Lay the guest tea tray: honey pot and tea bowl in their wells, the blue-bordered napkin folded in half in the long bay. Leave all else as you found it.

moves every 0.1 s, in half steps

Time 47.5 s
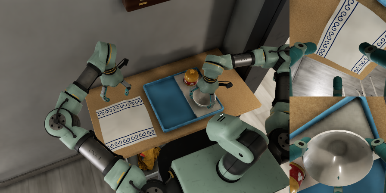C557 R560739397499600500437499423091t500445646i545527647m454528647e631677399 L458710389500600499599500484081t500548647i542476647m458476647e426668329

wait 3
Rt500508500i490494499m511492499
R499498498t500501500i498499500m502499500
Rt500499500i501501500m499501500
Rt500498500i502501500m498501500
hold
hold
Rt500494500i507504500m495502500
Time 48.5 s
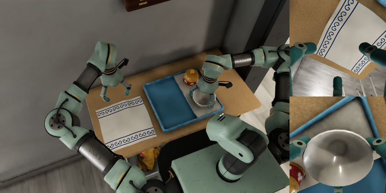C557 R560739397499600500437500423097t500443646i547529647m452529647e631677399 L458710389500600499599500483081t500548647i542476647m458476647e426668329

Rt500489500i512506500m492504500
Ri510504500
Rt500496500i505502500m495502500
hold
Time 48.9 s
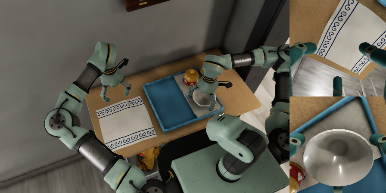C557 R560739397499600500437499423116t500434646i557533647m443533647e631677399 L458710389500600499599500483081t500548647i542476647m458476647e426668329

Rt500502500
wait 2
Rt500494500i505503500m495503500
Rt500492500i506503500m493504500
hold
Rt500497500
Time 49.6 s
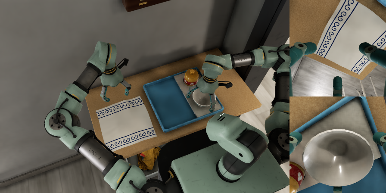C557 R560739397499600500437499423130t500427646i563536647m437537647e631677399 L458710389500600499599500483081t500548647i542476647m458476647e426668329

hold
hold
R501492497t500499500i502501500m499500500
R501478497
R501462497
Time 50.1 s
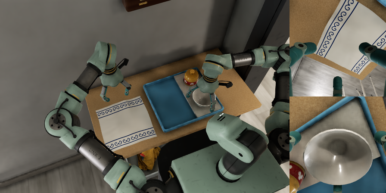C557 R560738397499600500437499423132t500426646i565537647m436537647e631677399 L458710389500600499599500483081t500548647i542476647m458476647e426668329

R501454497
R498452494t500501500i499499500m501500500
R494454490
R489458489
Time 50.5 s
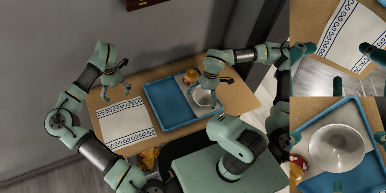C557 R560730396499600500437500423131t500426646i564536647m437537647e631673398 L458710389500600499599500483081t500548647i542476647m458476647e426668329

R493472492
R496484495
hold
hold
hold
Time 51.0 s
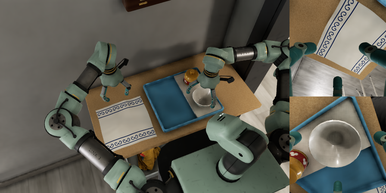C557 R559728396499600500437499423130t500427646i564536647m437537647e629671398 L458710389500600499599500483081t500548647i542476647m458476647e426668329

R489494489t500501500i499500500 L499504503503500501500t500499500i499500500m501501500
R474488478t500505501i494497501m505497501 L498510507505500502500t500497500i498501500m502502500
R453484462499500498500t500503501i498499500m502499500 L495520515508500503500t500494499i493504499m507504499
R438482451t500504500i497498499m506496499 L493528520510500503500t500497500i497502500m503502500
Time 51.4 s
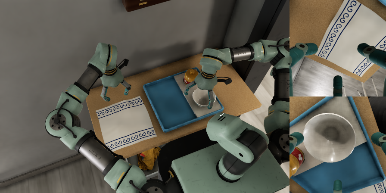C557 R554726392500600500437500423123t500430647i560535647m440535647e626670399 L458712391499600502599501484073t500545646i538478646m461478646e426669329

R427484445497500499500i497499499m502499499 L492534524510500503500t500495499i494504499m506503499
R422486443497500499500t500506499i494496499m505497499 L492536524510500505500t500489499i488507498m513507498
R420490443t500509500i495497500m504498500 L494536522510500505500t500498500i497502500m503502500
R420492443497500499500t500510500i495497500m504497500 L495536521510502505500t500494499i492504499m508505499
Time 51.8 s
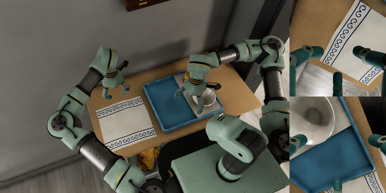C557 R543725385501600499437499423112t500436646i555532646m444532646e611669402 L456717395497600507599504484055t500537646i530482645m470482645e426674330

R420494443t500508500i495497500m505497500 L497536519510502503500t500504501i505497501m494497501
R418494444t500506500i495497500m505497500 L498536516510500503500t500502501i504498501m496498501
R418496444t500505500i495497500m505497500 L499538513m495497501
R419496446498502501500t500505500i495497500m505497500 L497538510507500502500i502499501
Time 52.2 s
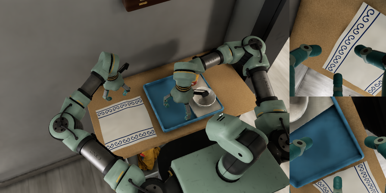C557 R528724375501600498437499423097t500446647i549528646m450529646e594669403 L455725398496599512598506484064t500540647i534480646m466480646e426679330

R418498444t500505500i495497500m505497500 L498538507505500502500
R418500444t500502500i495497500m505497500 L498540505
R416502445t500505500i495497500m505497500 L500540504503500501500
R416506445t500503500i495497500m505497500 L501542504
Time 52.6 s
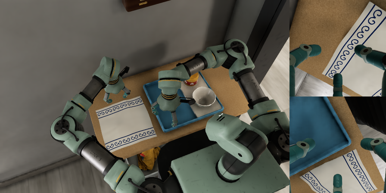C557 R514724366501600497436499423085t500450647i544525646m456525646e577669400 L455732400495599514598507484064t500540647i535480647m465480646e425683330

R416512445t500504500i495498500m505497500 L501540502
R417518442t500505500i495498500m505497500 L502540499e503538501
R420522443i496498500m504498500 L501542497
R422526444t500505500i496497500m504498500 L504540499
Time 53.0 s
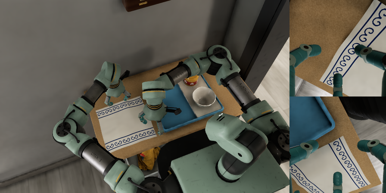C557 R500727357502600497436499423074t500456647i539523646m461523646e561671395 L454739400495599514598507484064t500540647i535480647m465480646e425688329

R423528446t500504500i496497500m504498500 L504534499
R424532448i496497500m504498500 L504526499
R426534454t500508498i490495498m510494498
R428538459t500501500i498499500m502499500 L501506497
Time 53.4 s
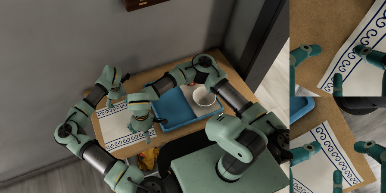C557 R487733349502600497436499423059t500462646i532519646m467519646e548674387 L455744400495599514598507484064t500540647i535480647m465480646e425692329

R433544466t500507499i493496499m507496499
R441550469t500498501i503502501m497502501
R453550478
R464544484
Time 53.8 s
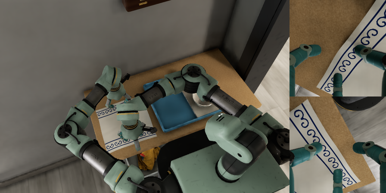C557 R477741345502600497436499423061t500461646i533519646m467519646e539680380 L454744400495599514598507484064t500540647i535480647m465480646e425692329

R479528491
Rm499500500
hold
hold
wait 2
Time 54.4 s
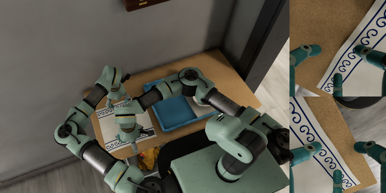C557 R475744344501600497436498423063t500461646i534520646m466520646e536682378 L455744400495599514598507484064t500540647i535480647m465480646e425692329

hold
R504496500 L504496500
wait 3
R504498499
hold
L502498499
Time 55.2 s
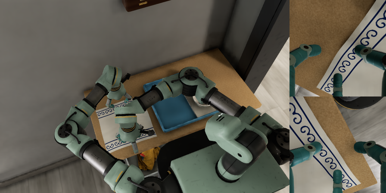C557 R475744344501600497436498423063t500461646i534520646m466520646e537682379 L455744400495599514598507484064t500540647i535480647m465480646e426692329

R501504497500498500500 L504502500501500502500
R501510497 L507508502
R501514497 L507512502
R501516497 L506514500
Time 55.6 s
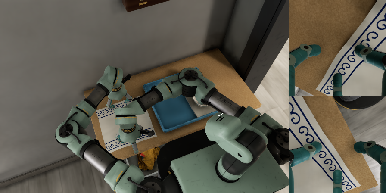C557 R475746344501600497437498423063t500461646i534520646m465520646e536683378 L455745400494599514598508484064t500540647i535480647m465480646e426693330

R502516499 L504514499
R501516497 L504514499
R502512499 L502512499
R502508499 L502510499
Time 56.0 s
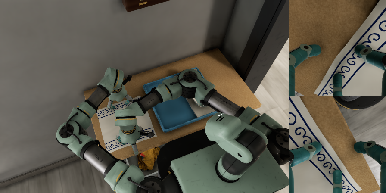C557 R475749344501600497437498423063t500461646i534520646m466519646e536685378 L455748400494599514598508484064t500540647i535480647m465480646e426694330

R504506499 L502506499
L502506499
R504502499
Rt500499500m500501501 L502504499
hold
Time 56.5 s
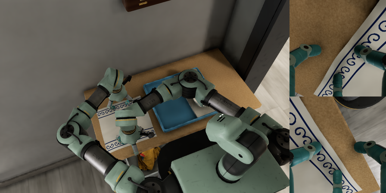C557 R475749344501600498437498423063t500461646i534520646m466519646e536685378 L456748400495599514598508483064t500540646i535480647m465480646e426695330

Lm500500501
L502502499
Rt500499501
hold
Rt500502501i499499501m502500501 Li499500500
R503504501t500508498i489494497m511494497 L501502497t500491498i488507497m511506497
R503502501t500518494i478487492m523487492 Lt500482495i477513492m522513492
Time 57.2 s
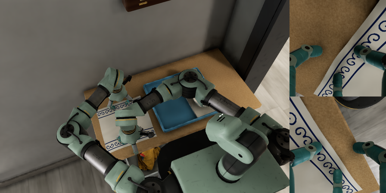C557 R475749344501600498436499423055t500463646i529517646m470518646e536685378 L456748400494599514598508483055t500537646i529483646m469482646e426694330

R503502501t500529489i466480483m535480483 L503502497t500471489i466520483m535520483
R500500500t500530488i469482482m532482482 L502500495t500470487i467519480m534520480
R501498502t500490505i514508507m486508507 L504498494t500510505i514492507m487493507
Rt500482509i521513512m479513512 L504500494t500518509i521487512m480488512
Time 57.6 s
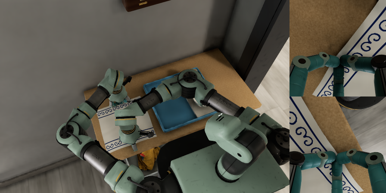C557 R475749344501600497437498423013t500482642i511506640m489506640e536685378 L456749400494599514598508484013t500518642i511495640m489495640e426695329

R503500503
Rt500494503i507505503m493504503 L503502497t500506503i507495503m493495503
R502504506t500483503i497498499m502499500 L505504496500500500500t500517503i497501499m502501500
Rt500476502i480489491m517490492 L504504494t500524503i480511491m517510492
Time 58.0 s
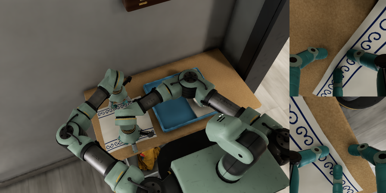C557 R474749344501600497437498422036t500473645i523513646m479512645e536685378 L456748400494599515598508484037t500527645i523487646m478487645e426695329

R500502506t500508494i453473474m544474475 L504506494t500494495i455526475m543525476
Rt500516492i454473471m546474471 L506506493t500484492i454527471m546526471
R503502507t500521490i466480477m534481477 Lt500479490i467519477m534519477
R501500504t500511495i468490479m532490479 L504498494t500488495i469510480m532510480
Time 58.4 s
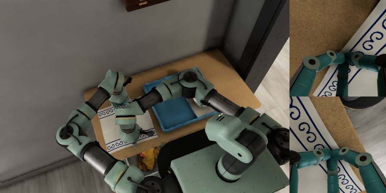C557 R474750346501600497437498423011t500480640i505492641m496491641e536686378 L456750399495599515598508484011t500520640i505509640m495509641e426696329

Rt500499506i515517506m485518506 L504496494t500501506i515483507m485483507
R500500500t500493506i512518505m488519505 L504498494t500508506i512482505m488481505
R501502502t500501505 L504504494t500499505i511483504
Rt500498502i505508502m495508502 Lt500503503i505493502m495493502
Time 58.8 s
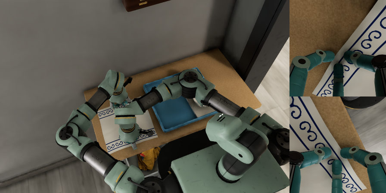C557 R474749346501600497437499423018t500480645i515507646m487507645e536685378 L456749399494599515598508484018t500519645i515492646m486493645e425695328

R501506504t500501502m498503502 L502508495t500500502
R499506503t500502501i498499500m501500501 L500508494t500498501i498501500m501501501
R499504503 L502506493
R498504505t500503501i496498500m502498501 Lt500498501i496502500m503502501
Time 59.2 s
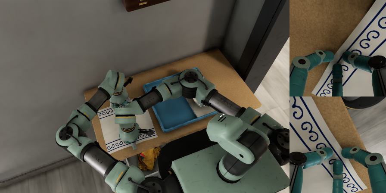C557 R474749346501600497436499423016t500482646i514508646m487508646e536685378 L457748398495599515598508484016t500517646i514492646m488492646e425695328

Rt500503501 L502506493t500497501
R498502505t500504501i496498501m503498501 L502506493t500497501i496502500m503503500
Rt500504499i495497498m504496498 Lt500496501
R498502505t500515492i481489488m518488488 L502506493t500496500i496502500m504504500
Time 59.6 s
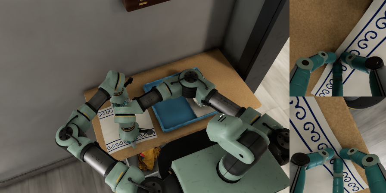C557 R474749347501600497436499423008t500485646i509505646m491506646e536685378 L457748398495599515598508484008t500513646i510494646m491494646e425695328

Rt500526484i469482474m530482475 Lt500496500i496502500
Rt500527482i469482470m531482471 Lt500495500i496502500m504503500
R502498499i470485473 L498504494t500495500i496502500m505503500
Rt500496504i502503504m497503504 L502496499500500500500t500495500i496502500m505503500
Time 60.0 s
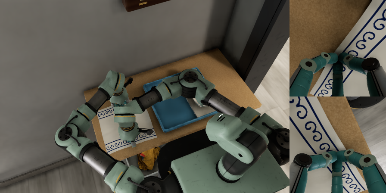C557 R474749347501600497437498423000t500492643i505501643m495501643e536685378 L457748397495599515598507484001t500510647i507496647m494497647e425695328

Rt500497504i501502504m499502504 Lt500494500i495503500m505503500
Rt500498503i500501503 Lt500494499i494503499m506503499
Rt500502501i497499501m503500501 Lt500493499i493503499
Rt500504501i496499501m504499501 Li494502498m505502498
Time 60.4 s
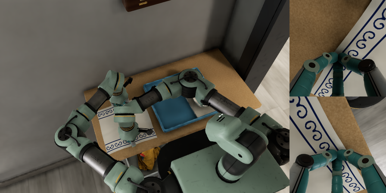C557 R473749347501600497437498423000t500491647i506502647m494503647e536685378 L457748397495599515598507484000t500508649i507497649m494497649e425695328

Ri495498500 Lt500492496i489505494m510505494
R502498499t500506500i494498500m506498500 L502496499t500481488i475514482m525514482
R502492499i496499499m504499499 L502488499t500472481i465520469m535520469
R503488497t500494498i507505498m493505498 L504482494t500476484i470517474m530517474
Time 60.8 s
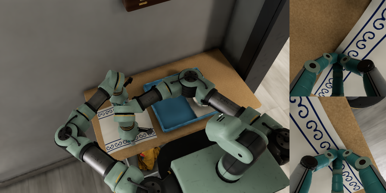C557 R473748348501600497437498423000t500492649i506503649m494503649e537684378 L457747397495599515598507484000t500506647i506497649m496498649e425695328

R503484492500502500500t500492497i509506496m492506497 L505482490t500488492i482510486m518510486
R506482487t500497498i504503497m496503498 L503486490498500501500t500502498i499500496m500499496
R508484482t500495500i505503500m495503500 L500488500t500512499i509495498m490494498
R508490482t500494500i506503501m494503500 L497490510t500506500i504497499m495497499
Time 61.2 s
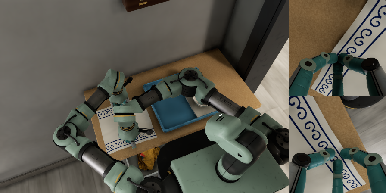C557 R474746346501600497436498423012t500486646i512507646m488507646e536683378 L457745396495599515598507484001t500509646i508496647m493496646e424693328

R508494482t500488500i510505501m490505500 L497492514t500509500i507496500m492495500
R509498484t500492500i507504500m493504500 L498494516t500505500i506497500m494496500
R509498484t500491500i508505500m492505500 L497494514t500509500i509495500m491495500
R511500483i506504500m494504500 L497496514t500506500i507496500
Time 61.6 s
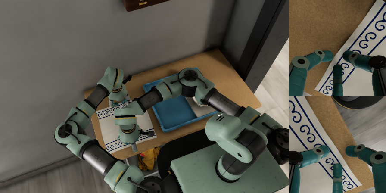C557 R475746343501600497436498423034t500474646i522512646m479512646e536683378 L456745399495599514598507484023t500520646i517491646m483490646e425692329

R509500484t500487500i512507500m488507500 L497498514t500512500i512493500m488493500
R508504486t500481500i517510500m483510500 L496502512t500518500i516490500m484490500
R505506492t500476500i522513500m478512500 L498506507t500524500i521487500m479488500
R505508496t500474500i524514500m476514500 L501508502t500527500i524486500m476486500
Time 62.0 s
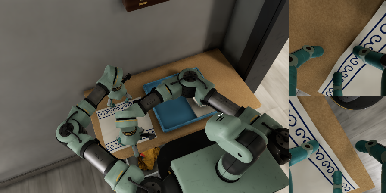C557 R476747341501600497436498423078t500452647i540523647m460523647e536684378 L455746401495599514598507484065t500541647i534480647m466480647e426692330

R503506497t500481500 L502508499t500525500i523487500m477487500
R501504497 L504504499t500517500
Lm491495500
hold
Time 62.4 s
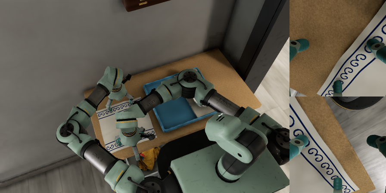C557 R476748341501600497436498423108t500437647i553531647m447531646e536685378 L455747401495599514598507484106t500562647i553470647m447469647e426693330

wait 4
R504500499 L501500497501500502500
R502502499 L501504497
R503504501 L501508497
R503506501 L501508497
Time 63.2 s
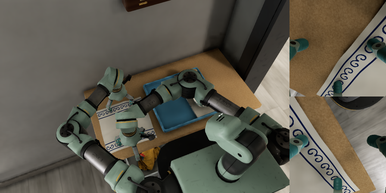C557 R476748341501600497436498423109t500437647i554531647m446531646e536685378 L455747401494599515598508484108t500562647i554469647m446469647e426694330

R504506499 L502508499
R502506499 Lm499500500
R502508499
R502506499 Lm499500500
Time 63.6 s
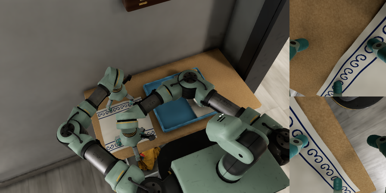C557 R476749341500600497436498423109t500437647i554531647m446531646e536685378 L456748401494599514598508484108t500562647i554469647m446469647e427694330

Rm499500501
Rt500501500 Lt500501500
R503504501
Lm499500500
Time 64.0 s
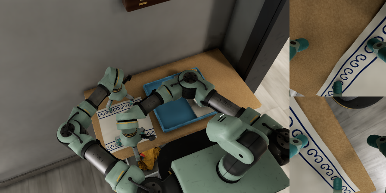C557 R476749341500600498436498423109t500437646i554531647m446531646e536685378 L456748401494599514598508483109t500562647i554469647m446469646e427694330

L501504497
Rt500502500i499499500m501499500 Lt500499500i499501500m502501500
Rt500509501i489494501m511494501 L501506497t500492501i491505501m510506501
R503504501t500519500i478487499m522487499 Lt500483500i480511499m520512500
R503504501t500531497i464479493m537478493 L502506495t500471498i466519495m536521495
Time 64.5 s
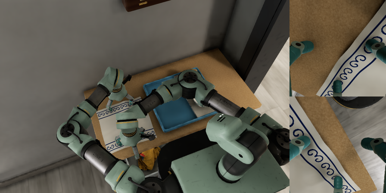C557 R475749342500600498436498423088t500444647i540523647m454528647e536685378 L456748401495599514598508484089t500556647i542476647m454473647e426694330

R503504501t500538493i461477487m544473487 Lt500462493i460523487m545527487
Rt500531493i473485489m533480488 L500506496t500467493i471517489m532519488
R500502500497498499500t500517495i489494495m513492494 L500502496t500516501i523487503m477487503
Rt500497501i507504504m493504504 Lt500527505m466481509
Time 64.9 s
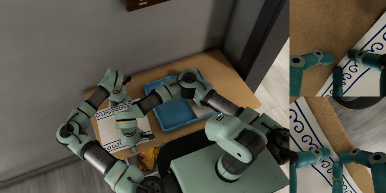C557 R475750342501600497436499423013t500478640i510506636m491505636e536686378 L455749401494599515598508484040t500532643i523487643m477487643e426694330

R503496501t500491505i515509509m485509509 L504494494t500510504i518490507m482490508
Rt500479506i527515509m473516510 Lt500509502i507496501m492495501
R501498504t500491504i515509506m485509506 L506504493t500508501i503498500m492496501
Rt500483503i516509503m483509503 Lt500511500m491496500
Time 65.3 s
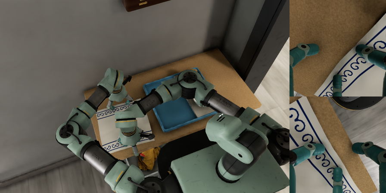C557 R475749342501600497437498423052t500467645i532518646m472517645e536685378 L456748400494599515598508484073t500544646i539477647m463477646e426694329

R500506506t500471503i486492497m510494498 L504504494t500509501i502499500m492497501
R500506506t500495501i460477485m536479487 L506506493t500507501
R501506508t500509497i454473480m542476482 L506506493
Rt500499500i508504503m492505503 Lm494499501
